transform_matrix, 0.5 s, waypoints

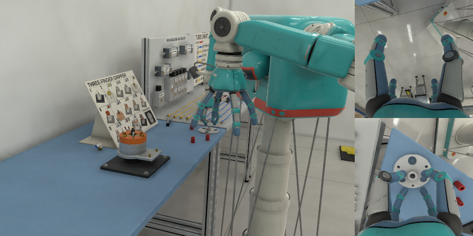R 84 -501 50, 1 1 -100, 76 65 1, 44, tips 0 -29 123, 29 0 123, 0 28 123, -28 0 123. L 337 365 304, 0 0 -100, 0 -100 0, 126, tips 0 73 123, 73 0 123, 0 -73 123, -73 0 123. Base. Camera 637 1144 536, -22 -94 -26, -97 22 3
right matrix: -0.647 0.762 0.005 0.084 0.762 0.647 0.009 -0.501 0.004 0.010 -1.000 0.050; gripper: 0.044; thumb: 0.000 -0.029 0.123; index: 0.029 0.000 0.123; middle: 0.000 0.028 0.123; ring: -0.028 0.000 0.123
left matrix: 1.000 0.000 -0.001 0.337 0.000 -1.000 -0.001 0.365 -0.001 0.001 -1.000 0.304; gripper: 0.126; thumb: 0.000 0.073 0.123; index: 0.073 0.000 0.123; middle: 0.000 -0.073 0.123; ring: -0.073 0.000 0.123
base: 0.000 0.000 0.000

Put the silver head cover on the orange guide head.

right matrix: -0.647 0.762 0.001 0.085 0.762 0.647 -0.001 -0.502 -0.001 0.000 -1.000 0.019; middle: 0.000 0.028 0.124; ring: -0.028 0.000 0.124
left matrix: 1.000 0.000 -0.002 0.337 0.000 -1.000 -0.001 0.365 -0.002 0.001 -1.000 0.304
